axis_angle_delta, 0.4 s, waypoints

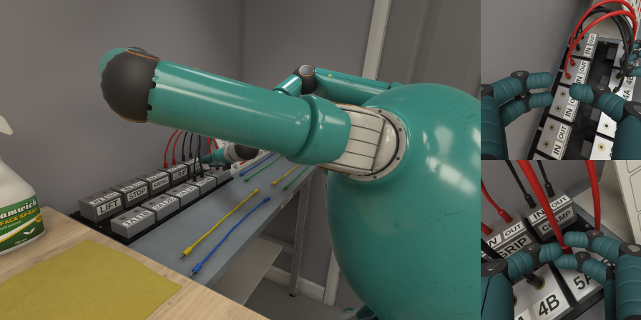R 595 78 930, 88 -12 -46, -25 -95 -21, 0, tips 0 -7 130, 12 11 133, -12 0 128. L 639 245 1097, 52 -49 -70, -82 -50 -27, 16, tips 0 17 130, 12 -16 131, -12 -16 130. Base. Camera -116 666 1262, 65 -69 -33, -72 -70 3

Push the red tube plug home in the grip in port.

right position: 0.0 0.0 -1.2; rotation: -0.90 0.02 -0.44 0.2; thumb: 0.0 1.7 -1.4; index: 0.0 -2.1 -1.3; middle: 0.0 -0.7 -0.5
left position: 0.0 0.0 0.0; gripper: 1.6; thumb: 0.0 0.0 0.0; index: 0.0 0.0 -0.1; middle: 0.0 -0.1 0.0
base: 0.0 0.0 0.0
